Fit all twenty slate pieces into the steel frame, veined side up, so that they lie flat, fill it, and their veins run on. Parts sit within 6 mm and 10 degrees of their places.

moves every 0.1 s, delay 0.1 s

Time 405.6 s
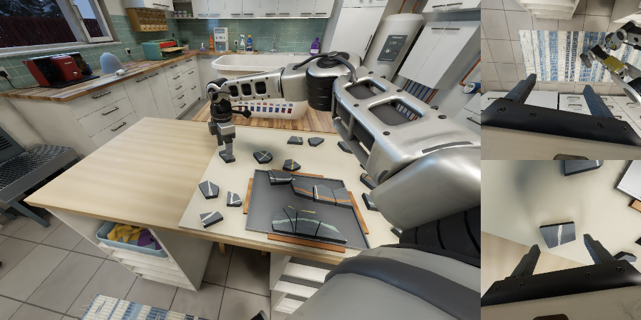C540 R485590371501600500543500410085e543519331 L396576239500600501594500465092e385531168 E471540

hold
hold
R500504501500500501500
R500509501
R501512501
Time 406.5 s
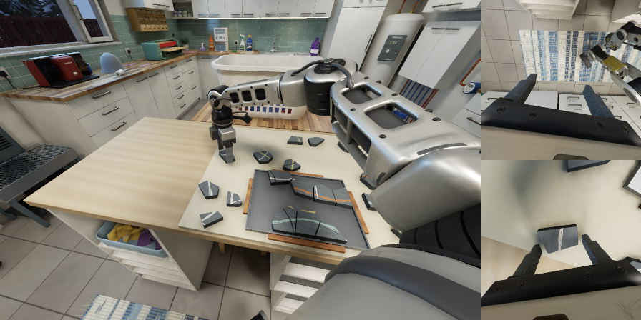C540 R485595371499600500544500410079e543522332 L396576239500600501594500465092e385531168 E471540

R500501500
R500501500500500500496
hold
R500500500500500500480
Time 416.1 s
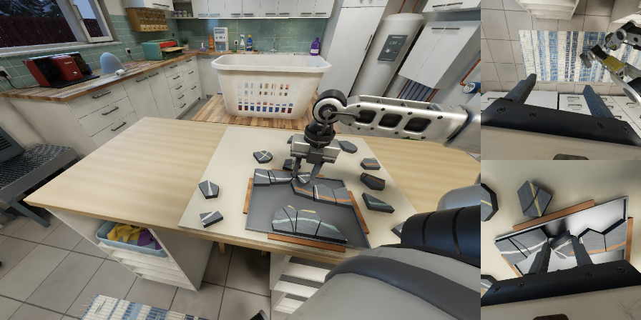C540 R553588338499600500593501463041e612533295 L396575239500600501594500465092e385531168 E471540

R526501508500518499500
R512501504500509499500
R504500502500503499500
hold
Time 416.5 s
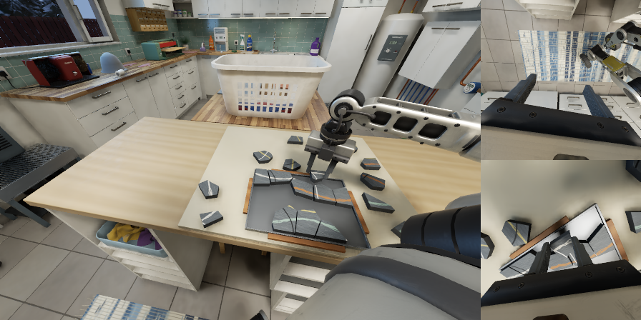C540 R560589340500600500585500447041e614535292 L396575239500600501594500465092e385531168 E471540

hold
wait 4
R499503500
R499506500
R499510501
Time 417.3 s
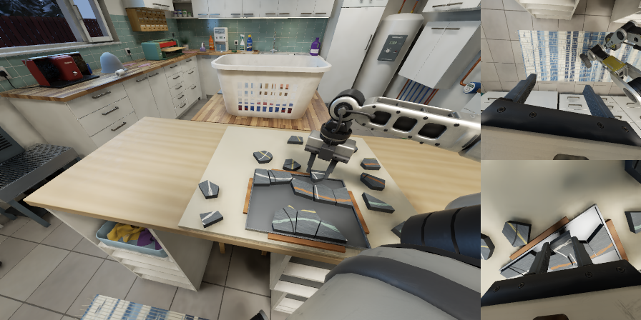C540 R560589340500600500585500447041e614535292 L396575239500600501594500465092e385531168 E471540

R500513501
R500511500
R500507499
R500503500
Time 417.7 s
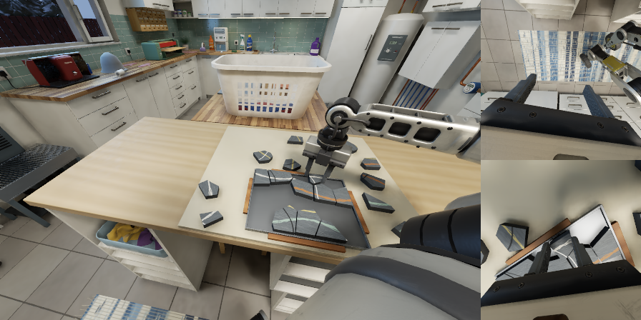C540 R560594340500600500585500447041e614535292 L396575239500600501594500465092e385531168 E471540

R500501500500499500514
R500500500500499500507
hold
hold
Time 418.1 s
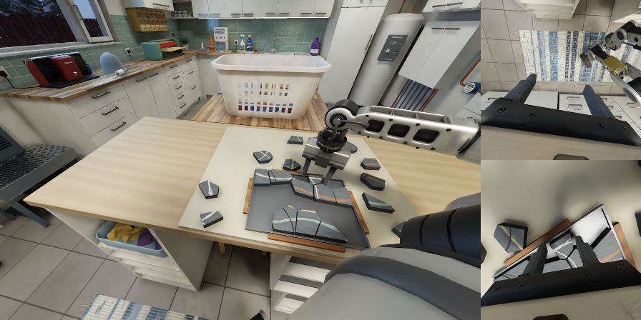C540 R560595340500600500585500448048e614535292 L396575239500600501594500465092e385531168 E471540

hold
hold
R500492500
R500483500500500500515
R500482502500499500500
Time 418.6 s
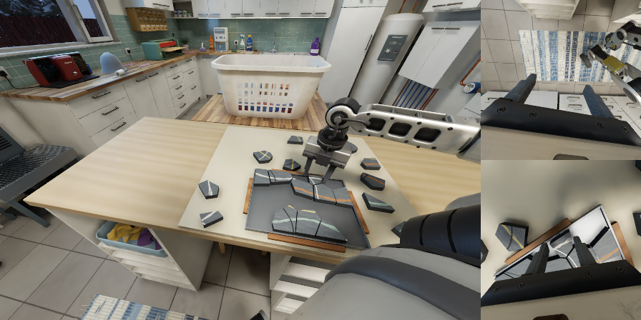C540 R560591340500600500585500448052e614534292 L396575239500600501594500465092e385531168 E471540

R500485506500495500500
R501490518501484500500
R502495530501472500500
R503499541502462499500
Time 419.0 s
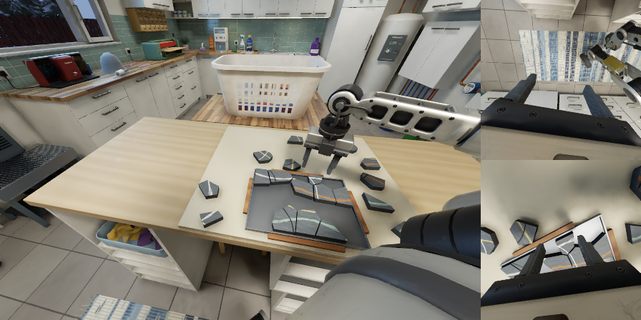C540 R560587347500600501595500468063e612532296 L396575239500600501594500465092e385531168 E471540

R503500549503455499500
R503500552503452500500e481484527 Le500500499
R503500553503451501500
R504499554504451501500
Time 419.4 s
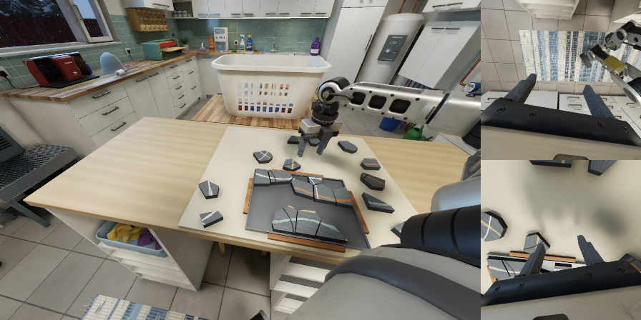C540 R561587369498600504594501535063e603526307 L396576239500600501594500465092e385531168 E471540

R503502552503451501500
R502503550503453502500
R502505547502456502500
R502505540502462502500
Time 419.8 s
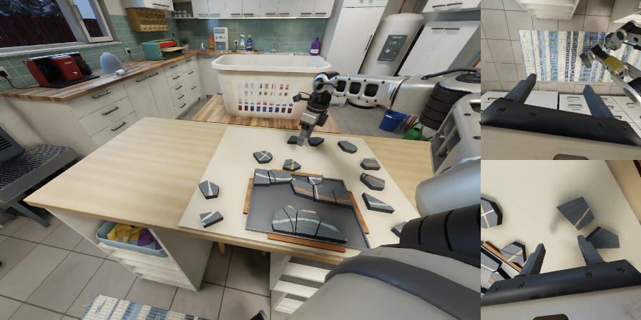C540 R562588390492600503550501586063e589524320 L396576239500600501594500465092e385531168 E471540

R502505532502469502500
R502504521501480501500
R500503511501490500500
R500502504501496500500
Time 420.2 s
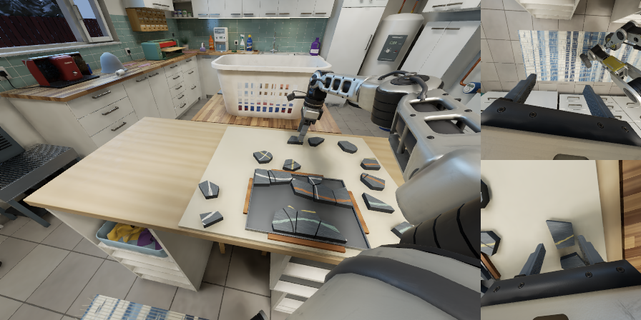C540 R563589399490599502521501598063e576527327 L396576239500600501594500465092e385531168 E471540

hold
hold
hold
hold
R501504501
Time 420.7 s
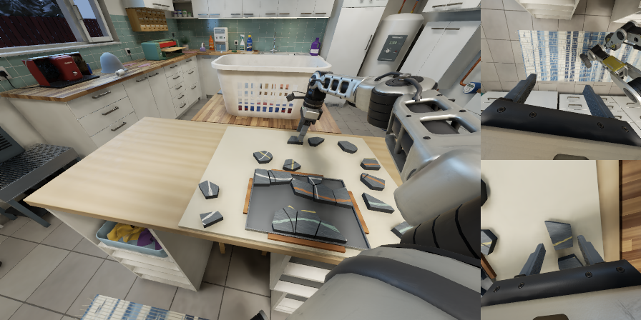C540 R563590400490599502519500598063e576528327 L396576239500600501594500465092e385531168 E471540

R501509502500499499500
R500513501
R500514500500500500494
R501510500
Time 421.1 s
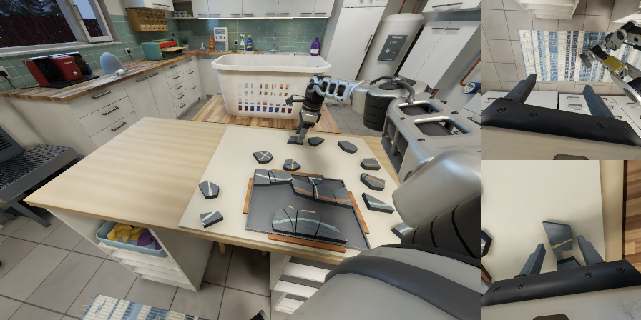C540 R563594400490599502519500598062e574530328 L396576239500600501594500465092e385531168 E471540

R501505500
R500502501
hold
R499500500500500500496
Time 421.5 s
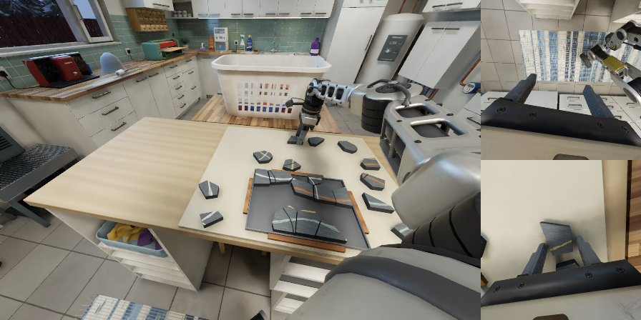C540 R563596400490599502519500598057e574531328 L396576239500600501594500465092e385531168 E471540

hold
R500500500500500500480
hold
hold
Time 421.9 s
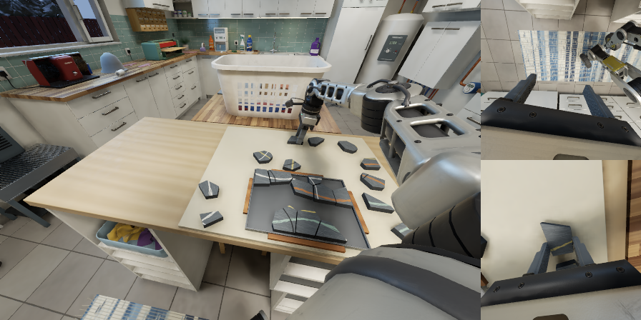C540 R563596400490599502519500598044e574531328 L396576239500600501594500465092e385531168 E471540

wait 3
R500492500
R500484498500499500500
R501481490500495500500
R502485479500490500500e530485485
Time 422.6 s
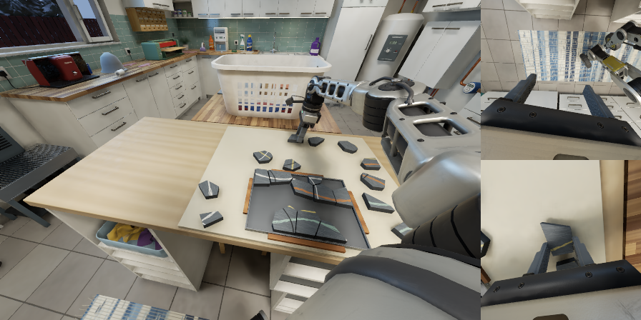C540 R563592399490599502517500598044e577528326 L396576239500600501594500465092e385531168 E471540

R503490465500484500500e542487476
R503495454499479500500
R504497446499475500500
R504498437499470501500
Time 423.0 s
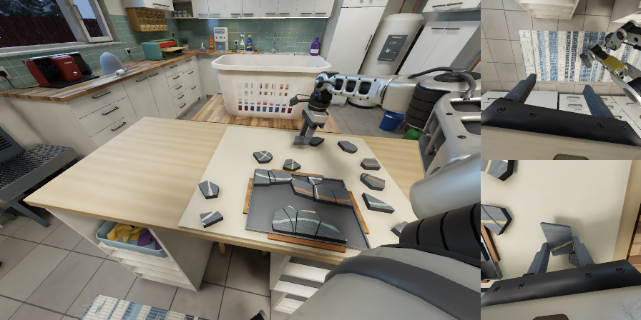C540 R564588384491600500492500600044e596525314 L396576239500600501594500465092e385531168 E471540

R505499429499467501500
R506500426499465500500
R506500426499465500500
R506500426499465500500
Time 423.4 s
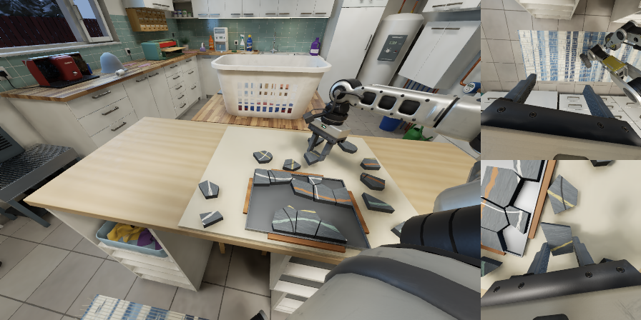C540 R567588354492600495446499584044e613534294 L396576239500600501594500465092e385531168 E471540

R506500426499465500500e519526449
R506501428499466500500e514526448
R505502434499468500500e510518450
R505502444498473499500e507503458
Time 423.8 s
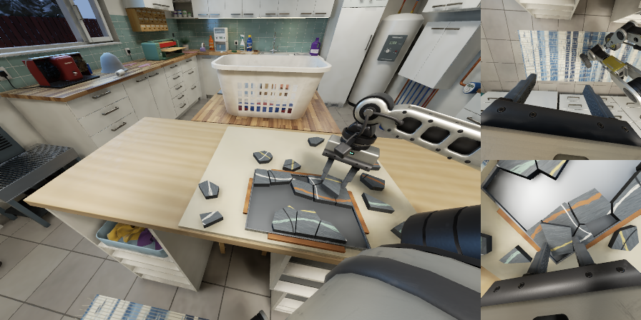C540 R569588327494600493415499553044e619542277 L396576239500600501594500465092e385531168 E471540

R505501459498481499500e505494467
R503501477499489500500e502491481
R502501490499495500500e502492491
R501500497499498500500
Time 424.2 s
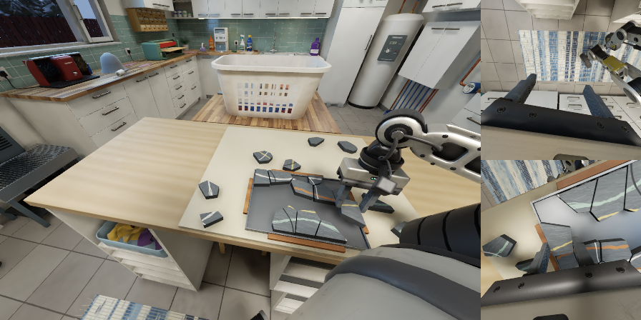C540 R570589309497600491404500526044e621542262 L396576240500600501594500465092e385531168 E471540

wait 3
R500500500
hold
hold
R500502502
R500505503
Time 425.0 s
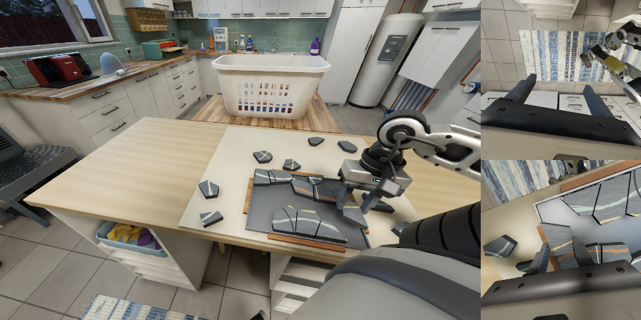C540 R571589308497599490403500525044e622540262 L396575239500600501594500465092e385531168 E471540

R500510503
R500513501
R501511501
R502506501
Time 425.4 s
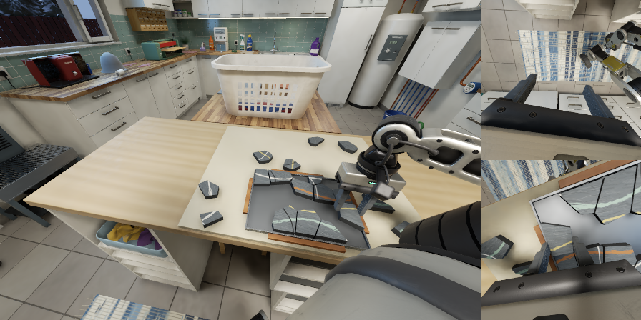C540 R571594309497599490403500525044e622540263 L396575239500600501594500465092e385531168 E471540

R502503501
R501501500500500500515
R501500500500500500507
hold
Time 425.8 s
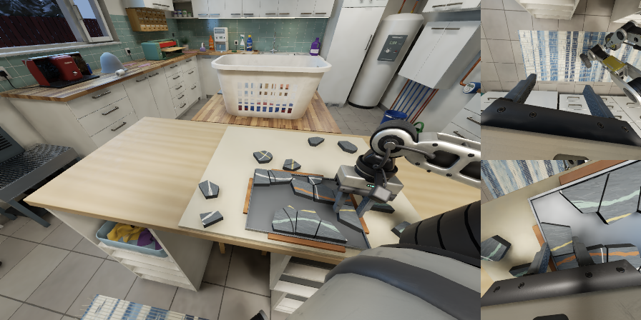C540 R571595310497599490403500525058e622540262 L396575239500600501594500465092e385531168 E471540

R500500500
hold
hold
R500492500
R500483500500500500539
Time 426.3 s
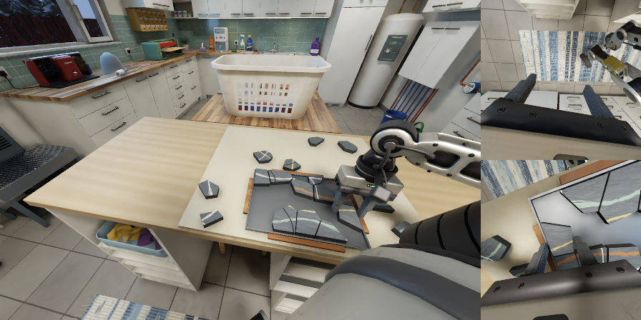C540 R571594310497599490403500525051e622539262 L396575239500600501594500465092e385531168 E471540

R501481502500501500500e499505502
R503485506500503500500e499504504
R510491519501509500500e499500508
R518495533501516499500e499497515
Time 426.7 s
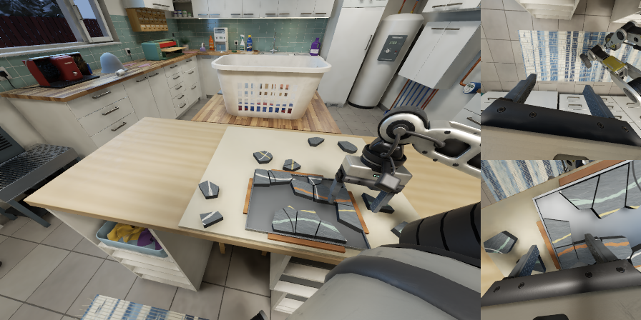C540 R573587313497600491405500531090e621541264 L396576240500600501594500465092e385531168 E471540

R524498546502522499500e498496521
R528499553502526499500e497496525
R530500556502527498500
R530501557502528498500
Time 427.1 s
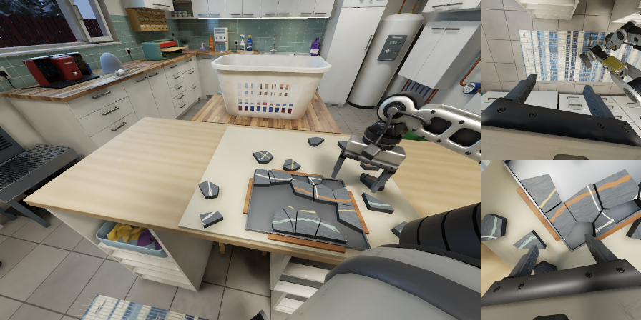C540 R583587332495600493419500558090e621539271 L396576239500600501594500465092e385531168 E471540

R530501558502528498500
R531500558502528498500
R531501557502528498500
R531502556502527497500
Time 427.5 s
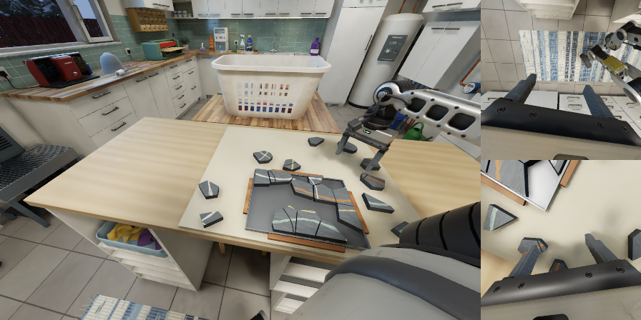C540 R597587359496600497453500588090e615533290 L396576239500600501594500465092e385531168 E471540

R529504552502525497500
R526505548501524497500
R522505541501521497500
R519505534501516498500
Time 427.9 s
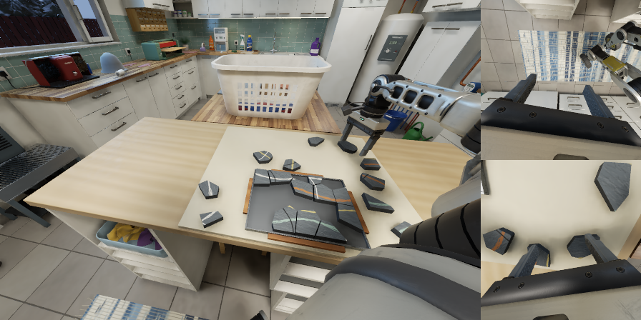C540 R608588379498600499486501599090e603530308 L396576239500600501594500465092e385531168 E471540

R515505526501512498500
R509504517501508498500
R504503508
hold
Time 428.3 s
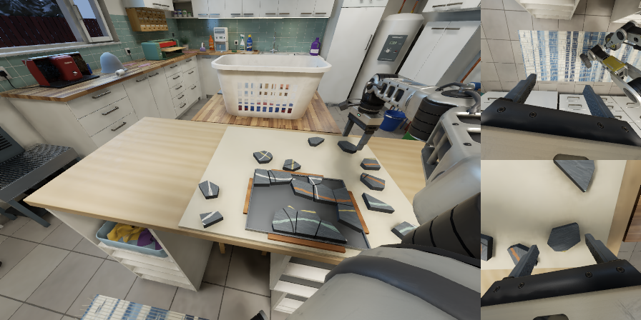C540 R612590387500600500499500600090e593530317 L396576239500600501594500465092e385531168 E471540

R501500501
hold
hold
hold
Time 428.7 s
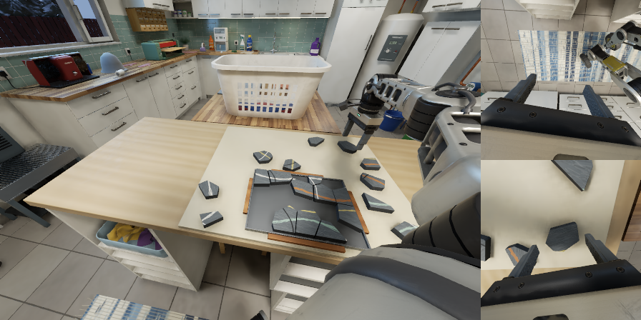C540 R612590387500600500499500600090e592531318 L396576239500600501594500465092e385531168 E471540

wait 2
R500505501500501500500
R501509501
R501511501
R500510500500500501494
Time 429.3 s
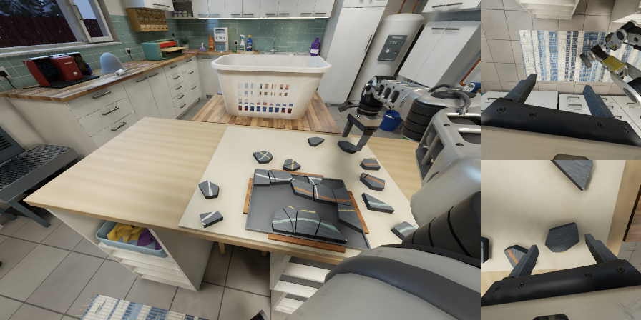C540 R612592388500600500499500600090e591531319 L396576239500600501594500465092e385531168 E471540

R500508500
R500505500
hold
R500500500
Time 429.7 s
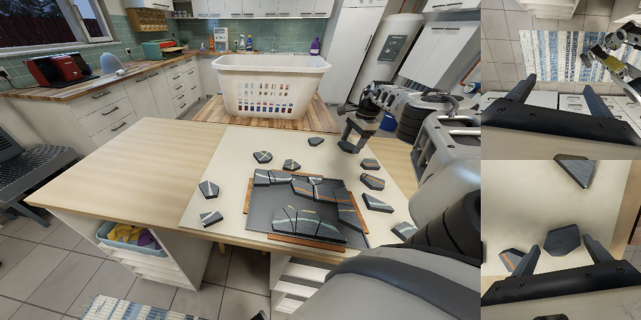C540 R612595387499600500499500600084e590533319 L396576239500600501594500465092e385531168 E471540

hold
R500500500500500500496
hold
R500500500500500500480
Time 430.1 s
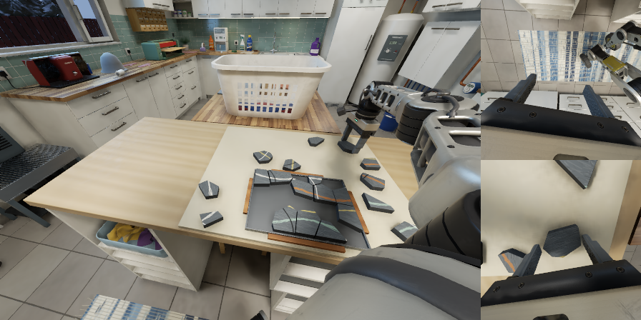C540 R612595388499600500499500600080e590533319 L396576239500600501594500465092e385531168 E471540

hold
hold
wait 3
R500492500
R499484499500501500500
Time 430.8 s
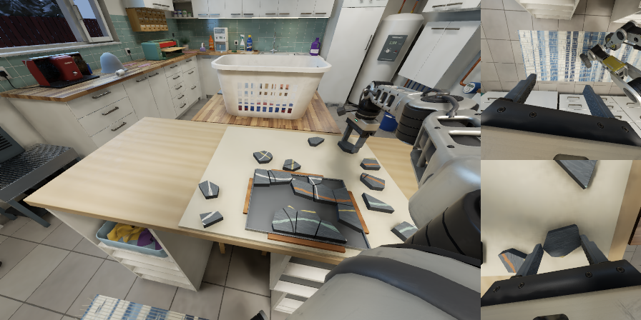C540 R612595387500600500499500600072e590533319 L396576239500600501594500465092e385531168 E471540

R493481493500506500500e519485486 Le500500501
R486484487500511500500
R478491478500517500500
R473495473500522500500
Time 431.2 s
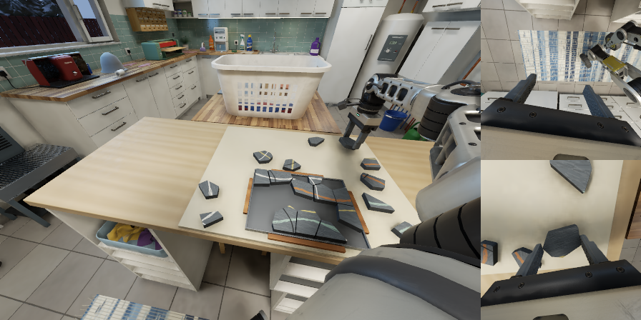C540 R608588384500600500511500599072e600528311 L396576239500600501594500465092e385531168 E471540

R469497470500525500500
R462498463500531501500
R454499456500537501500
R451499453499539501500
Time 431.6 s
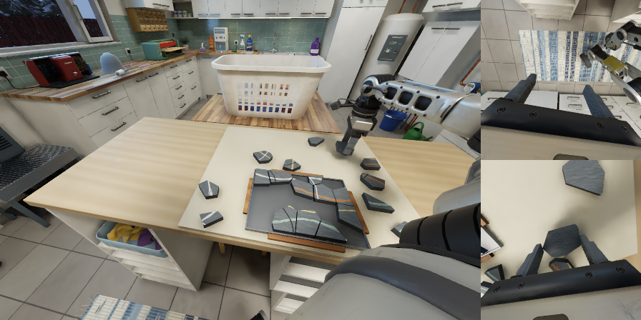C540 R594587369500600501550499587072e611532297 L396576239500600501594500465092e385531168 E471540

R451499453499540501500
R451500452499540500500
R451500452499540500500
R451500452499540501500e501503495
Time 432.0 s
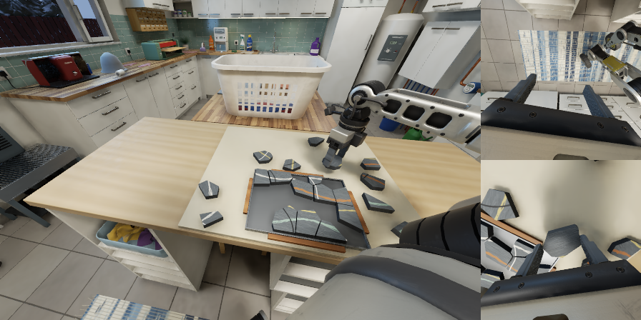C540 R573587349501600501589499545072e615534289 L396576239500600501594500465092e385531168 E471540

R451500452499540501500e500502500
R451501453499539501500e495500508
R454502455499537500500
R461502462499532500500
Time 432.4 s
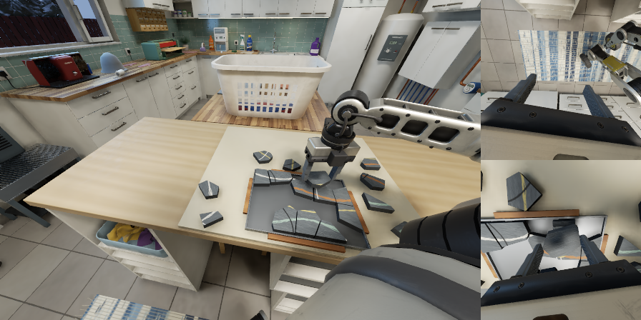C540 R553588329500600501599500489072e614534292 L396576239500600501594500465092e385531168 E471540

R470502470499525500500
R481501482499516501500
R490501491499508501500
hold
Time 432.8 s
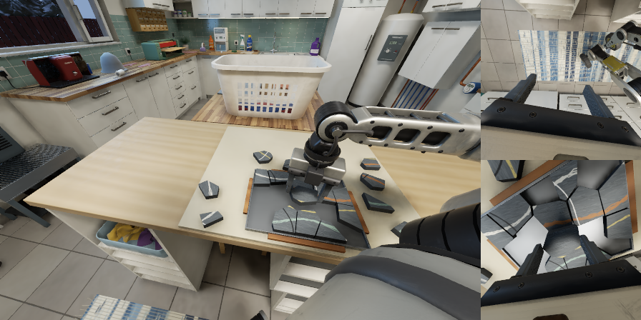C540 R542588318500600500591500458072e611532297 L396576239500600501594500465092e385531168 E471540

hold
hold
hold
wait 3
R499502499501500499500
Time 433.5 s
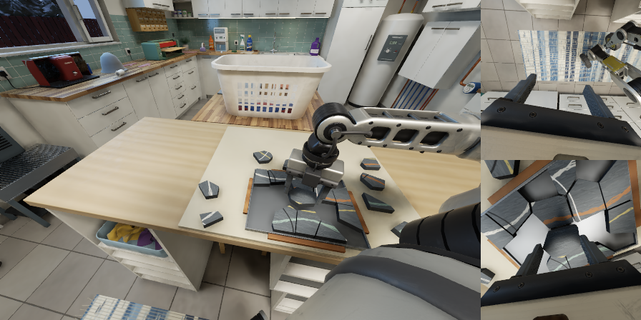C540 R542588318500600500591500457072e611532297 L396576239500600501594500465092e385531168 E471540

R499505499
R499510499
R500513500
R500511500
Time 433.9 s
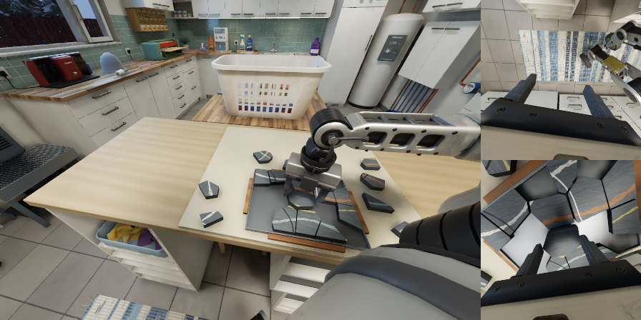C540 R542592317501600501591500458072e611532298 L396576239500600501594500465092e385531168 E471540

R500506500
hold
R501501500500500500514
R501501500500500500507
